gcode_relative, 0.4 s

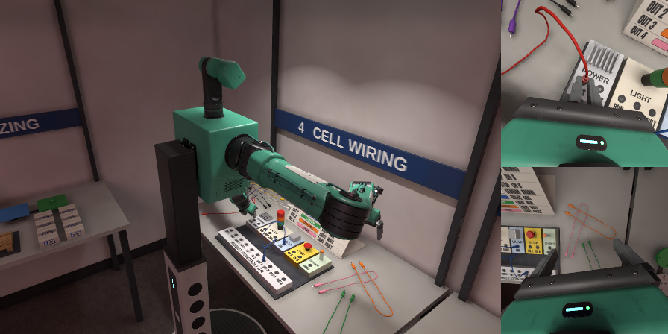R 434 -456 337, 34 8 -94, 22 -98 0, 110. L 365 201 82, 55 16 -82, 28 -96 0, 11. Base. Camera -509 -1103 1089, 50 76 -42, 83 -55 -1

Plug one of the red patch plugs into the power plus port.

T2 G91 G1 X-0.1 Y0.6 Z-9.1 A0.0 B0.0 C0.0 S0.0
